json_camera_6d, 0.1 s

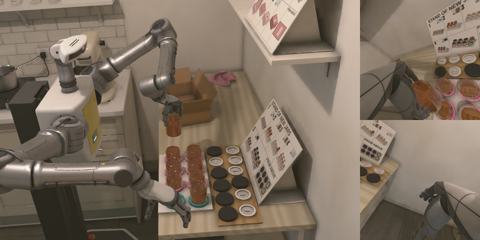R -40 297 1185, 5 86 50, 98 4 -18, 104, tips 9 -10 133, 25 112 135, 6 113 135, -11 113 131. L -29 2 1719, 1 85 53, -73 37 -57, 41, tips 12 -12 134, 15 -90 135, 7 -48 68, -12 -46 60. Base. Camera 1101, -5 -86 -50
{"right": {"position": [-0.040, 0.297, 1.185], "rotation": [0.179, -0.504, 0.845, 0.982, 0.044, -0.181], "gripper": 0.104, "thumb": [0.009, -0.010, 0.133], "index": [0.025, 0.112, 0.135], "middle": [0.006, 0.113, 0.135], "ring": [-0.011, 0.113, 0.131]}, "left": {"position": [-0.029, 0.002, 1.719], "rotation": [0.683, 0.382, -0.623, -0.730, 0.369, -0.575], "gripper": 0.041, "thumb": [0.012, -0.012, 0.134], "index": [0.015, -0.090, 0.135], "middle": [0.007, -0.048, 0.068], "ring": [-0.012, -0.046, 0.060]}, "base": [0.000, 0.000, 0.000]}

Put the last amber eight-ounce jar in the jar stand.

{"right": {"position": [-0.040, 0.296, 1.185], "rotation": [0.178, -0.505, 0.844, 0.982, 0.044, -0.181], "gripper": 0.104, "thumb": [0.009, -0.010, 0.133], "index": [0.025, 0.112, 0.135], "middle": [0.007, 0.113, 0.135], "ring": [-0.011, 0.113, 0.131]}, "left": {"position": [-0.030, 0.047, 1.663], "rotation": [0.638, 0.399, -0.659, -0.770, 0.343, -0.538], "gripper": 0.026, "thumb": [0.016, -0.048, 0.126], "index": [0.019, -0.055, 0.128], "middle": [0.007, -0.048, 0.068], "ring": [-0.012, -0.046, 0.060]}, "base": [0.000, 0.000, 0.000]}
